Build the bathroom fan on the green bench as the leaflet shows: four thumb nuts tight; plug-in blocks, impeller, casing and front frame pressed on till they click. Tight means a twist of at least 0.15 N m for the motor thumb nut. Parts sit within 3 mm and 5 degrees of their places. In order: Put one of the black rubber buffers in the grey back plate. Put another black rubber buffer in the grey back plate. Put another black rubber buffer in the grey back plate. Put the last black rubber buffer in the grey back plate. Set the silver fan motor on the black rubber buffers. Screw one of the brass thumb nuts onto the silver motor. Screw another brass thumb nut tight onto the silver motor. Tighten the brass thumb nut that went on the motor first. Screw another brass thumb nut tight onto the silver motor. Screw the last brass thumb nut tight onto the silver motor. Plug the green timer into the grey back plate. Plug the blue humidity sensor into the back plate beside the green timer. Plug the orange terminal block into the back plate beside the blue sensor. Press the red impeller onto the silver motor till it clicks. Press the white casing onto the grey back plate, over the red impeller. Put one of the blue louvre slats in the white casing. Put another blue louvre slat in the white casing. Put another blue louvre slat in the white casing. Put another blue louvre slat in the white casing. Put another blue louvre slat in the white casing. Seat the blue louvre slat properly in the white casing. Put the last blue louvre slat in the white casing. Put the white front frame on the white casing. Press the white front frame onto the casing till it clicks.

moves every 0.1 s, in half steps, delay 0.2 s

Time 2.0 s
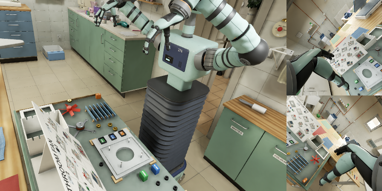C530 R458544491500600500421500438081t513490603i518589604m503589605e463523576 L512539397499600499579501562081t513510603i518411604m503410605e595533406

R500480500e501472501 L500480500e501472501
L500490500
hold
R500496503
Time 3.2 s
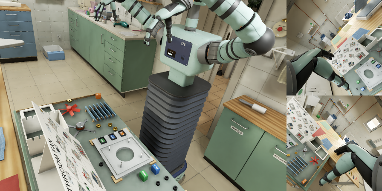C530 R458539490500600499421500438081t513490603i518589604m503589605e464515574 L512533396500600499579501562081t513510603i518411604m503410605e597525404

B526548504
B528552505
B530556505
B531558504
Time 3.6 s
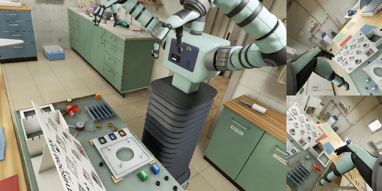C530 R462540463500600500422500437081t513490603i518589604m503589605e467515553 L518534371500600500578501563081t513510603i518411604m503410605e601526385

B530557504
B529555505
B528551505
B525547504
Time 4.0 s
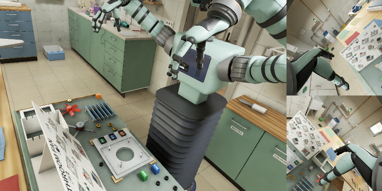C530 R468539434500600500423500436081t513490603i518589604m503589605e472515524 L525534342500600499577501564081t513510603i518411604m503410605e608525358

B521539503
B516530502
B511521502
B506512501
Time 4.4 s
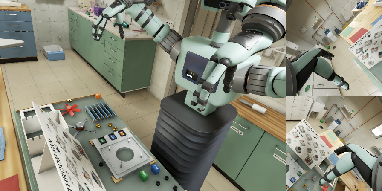C530 R473539412500600501424500435081t513490603i518589604m503589605e476515501 L531534321499600500576500565081t513510603i518411604m503410605e614525336

hold
hold
hold
hold
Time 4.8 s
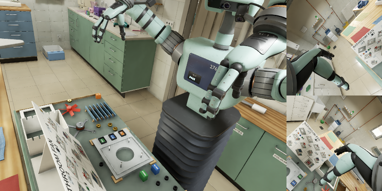C530 R475539407500600500424500435081t513490603i518589604m503589605e478515494 L533534316500600499576501565081t513510603i518411604m503410605e616525329

hold
hold
hold
hold
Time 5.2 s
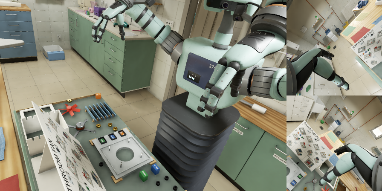C530 R474539407500600500424500435081t513490603i518589604m503589605e478515493 L533534316500600499576501565081t513510603i518411604m503410605e616525329

hold
hold
E491508
E468529
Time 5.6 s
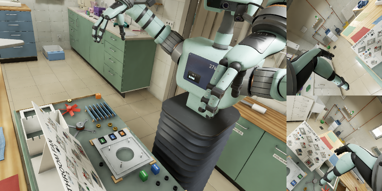C530 R474539407500600500424500435081t513490603i518589604m503589605e478515493 L533534316500600499576501565081t513510603i518411604m503410605e616525329

E439556
E417576
E413579
E433561
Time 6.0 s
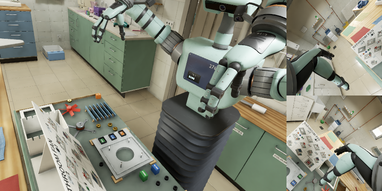C530 R474539407500600500424500435081t513490603i518589604m503589605e478515493 L533534316500600499576501565081t513510603i518411604m503410605e616525329

hold
hold
hold
hold
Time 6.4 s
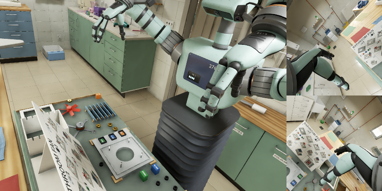C530 R474539407500600500424500435081t513490603i518589604m503589605e478515493 L533534316500600499576501565081t513510603i518411604m503410605e616525329

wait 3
R502498501
R507500494497500497500
R517506481491502490500e497504488
R527512464486502483500e497502481
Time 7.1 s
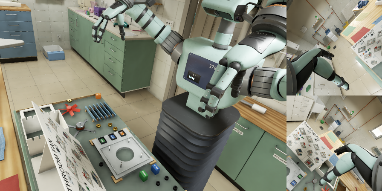C530 R474539407500600500424500435081t513490603i518589604m503589605e478515493 L533534316500600499576501565081t513510603i518411604m503410605e616525329

R540518450481504474500e496504474
R554520436475506463500e493510466
R568522425472510450500e493512462
R581522420471514437500e493514456
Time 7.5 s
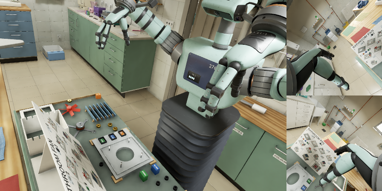C530 R480542399513599490423504436081t513490603i518589604m503589605e477515489 L533534316500600499576501565081t513510603i518411604m503410605e616525329

R592518414470520424500e493518451
R601510413473526412500e493524447
R605500415477530398500e493530442
R602492418485534386500e494532443
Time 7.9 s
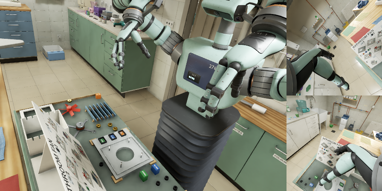C530 R499547380552579468423527442081t513490603i518589604m503590605e476518480 L533534316500600499576501565081t513510603i518411604m503410605e616525329

R592484420494540375500e497534442
R577480425501542367500e500538441
R557480429510542362500e502542442
R538486434518542359500e503546443
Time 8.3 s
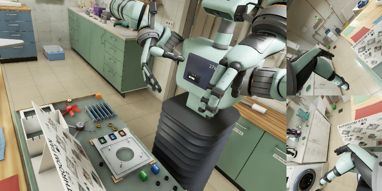C530 R521544360581516444453576455081t513490603i518589604m503590605e475523467 L533534316500600499576501565081t513510603i518411604m503410605e616525329

R520496439524540362500e505552443
R505506443526538365500
R496518450526534372500
R490530458524532380500e512548457
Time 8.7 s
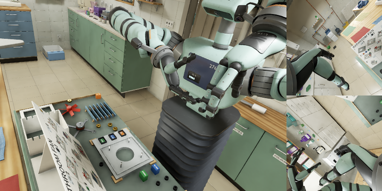C530 R529540346549461422523592468081t513490603i518589604m503590605e477532454 L533534316500600499576501565081t513510603i518411604m503410605e616525329

R486538468522530390500e512540462
R484542476518528403500e514532467
R488540482515524417500e516528470
R490538489512520433500e514528473
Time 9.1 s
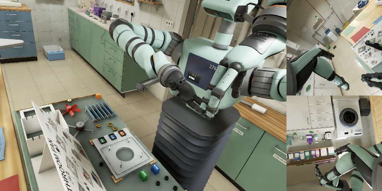C530 R525546333480464409587536467081t513490603i518589604m503590605e479541445 L533534316500600499576501565081t513510603i518411604m503410605e616525329

R492532494508516447500e511524481
R495522498505512463500e508516486
R497512501503508479500e507510490
R499506502e502508496
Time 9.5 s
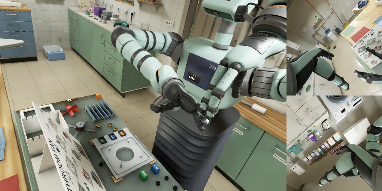C530 R522555330456489411590496456081t513490603i518589604m503590605e482547440 L533534316500600499576501565081t513510603i518411604m503410605e616525329

R501498503501500498500
hold
R500494504
hold
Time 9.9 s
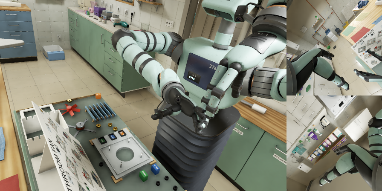C530 R522559329450497413586484451081t513490603i518589604m503590605e483548439 L533534316500600499576501565081t513510603i518411604m503410605e616525329

hold
R500496504
R501494507
R501492507
hold
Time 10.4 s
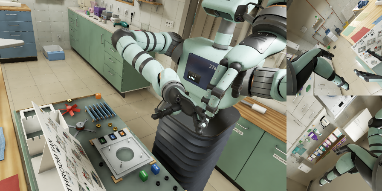C530 R522558329451497413586484452081t513490603i518589604m503590605e483547439 L533534316500600499576501565081t513510603i518411604m503410605e616525329

hold
hold
R501500503499502497500
R499510502503506484500
R498528499509512460500e507520488
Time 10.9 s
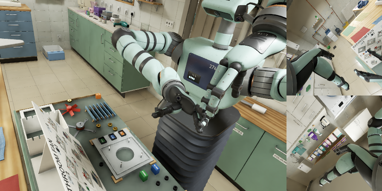C530 R522558329451497413586484451081t513490603i518589604m503590605e483547439 L533534316500600499576501565081t513510603i518411604m503410605e616525329

R499554497514522434500e517532477
R504586502520532410500e524548469
R512612512527544394500e530560467
R527634527532556387500e537568466
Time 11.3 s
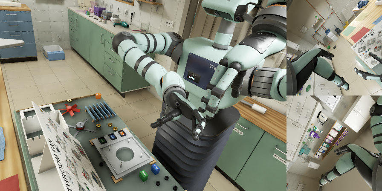C530 R521566329445518419573464442081t513490603i518589604m503590605e484552436 L533534316500600499576501565081t513510603i518411604m503410605e616525329

R543646547537564392500e546572465
R561642566542568400500e550572470
R573626578543566416500e553568473
R578604582542560435500e554560478
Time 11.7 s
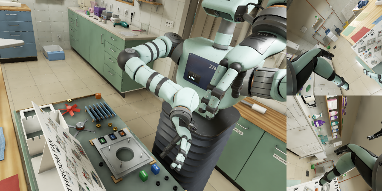C530 R527596335458576451503447415081t513490603i518589604m503590605e492566429 L533534315500600499576501565081t513510603i518411604m503410605e616525329

R571576577538550453500e549548482
R559550565532536468500
R542530545521524481500
R520512524512512492500
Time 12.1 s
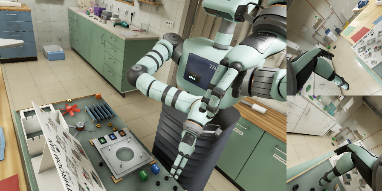C530 R543621352492599489446486417081t513490603i518589604m503590605e502579425 L533534316500600499576501565081t513510603i518411604m503410605e616525329

hold
hold
R501496503
hold
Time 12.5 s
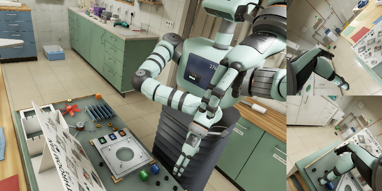C530 R549625358500600500436500423081t513490603i518589604m503590605e506582424 L533534316500600499576501565081t513510603i518411604m503410605e616525329

hold
R501516503t500502501i500498501m500498500e498496499
R501538503t500507501i500493501m500492500e501496498
R500560504t500511501i500489501m500488500e503502499
R500576504t500513500i500488500m500488500e509518504
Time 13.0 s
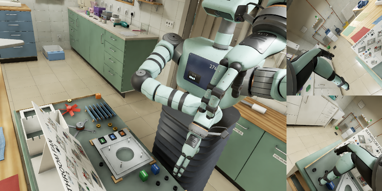C530 R549626358500600500436500423081t513490603i518589604m503590605e506582424 L533534316500600499576501565081t513510603i518411604m503410605e616525329

R501580503t500512500i500489500m500488500e514534508
R501574503t500512500i500489500m500488500e514536508
R500556504t500513500i500488500m500488500
R500536504498500499500t500502500i500499500m500498500
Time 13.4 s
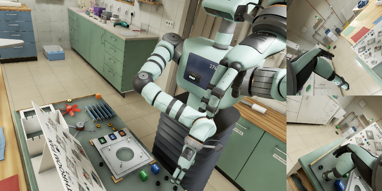C530 R549643358500600500436500423057t513504604i518574605m504575605e508586424 L533534316500600499576501565081t513510603i518411604m503410605e616525329

R499520502t501513498i500494499m500497499
R501510503t500501500i500497500m500497500
Rt500503500i500495500m500495500
Rt499500500i500498500m500499500
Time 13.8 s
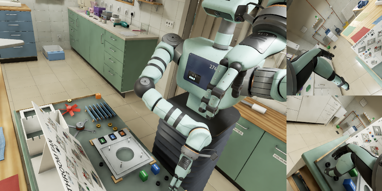C530 R549653358500600500436500423039t513515604i518566605m504566605e510591425 L533534316500600499576501565081t513510603i518411604m503410605e616525329

Rt501519495i500487497m500495498
Rt500501500i500499500m500498500
R499498502t501508499i500494499m500496500
R497506503t499491502i500506501m500501501
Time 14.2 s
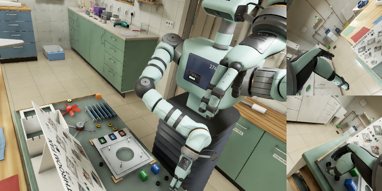C530 R549653358500600500436500423026t513522603i518558605m504562604e510591426 L533534316500600499576501565081t513510603i518411604m503410605e616525329

R497514503i500504501
R497514503
R499512502
R501508503
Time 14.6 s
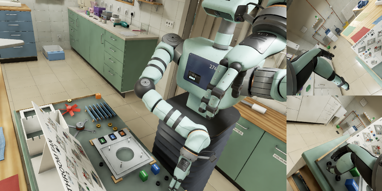C530 R549655358500600500436500423026t513521604i518559605m504560605e510592426 L533534316500600499576501565081t513510603i518411604m503410605e616525329

R501502503
hold
hold
Rt500505500i500494500m500495500
hold
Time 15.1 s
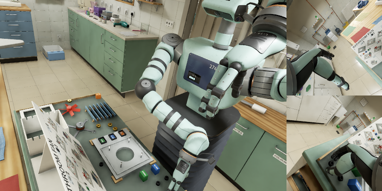C530 R549657358500600500436500423030t512518604i518560606m504561605e511593426 L533534316500600499576501565081t513510603i518411604m503410605e616525329

Rt500505500i500494500m500495500
R500500504t500504500i500492499m500495500
Rt500504500i500492499m500495500
Rt500504500i500491499m500495500
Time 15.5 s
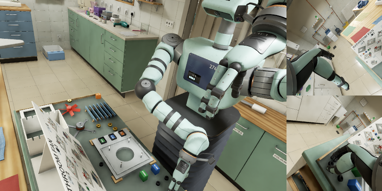C530 R549657358500600499436499423021t512523604i518557606m504556605e511593426 L533534316500600499576501565081t513510603i518411604m503410605e616525329

Rt500504500m500495500
Rt500504500i500492499m500495500
Rt500502500i500491499m500497500
Rt500499500i500492499m500501500
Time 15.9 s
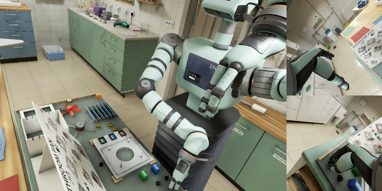C530 R548657358500600499436499423011t513527605i518552606m504550605e511593426 L533534316500600499576501565081t513510603i518411604m503410605e616525329

R503500503t500503499i499495498m500498499
Rt501509497i499493497m500496498
Rt501515495i499491496m500495498
R502498505t501516495i499489496m500495498
